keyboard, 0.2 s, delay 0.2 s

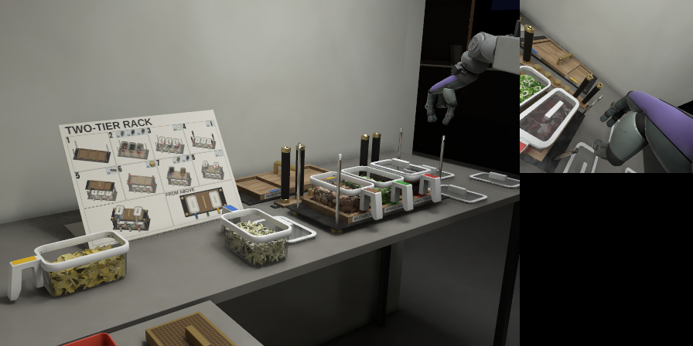R 514 235 1427, 1 100 2, -52 -1 85, 32, tips 15 25 122, 24 71 123, 6 71 123, -9 32 78, -18 32 70. Base. Camera 1274, 0 27 96, 100 0 0

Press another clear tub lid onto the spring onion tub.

> d12 f9 w2 q8
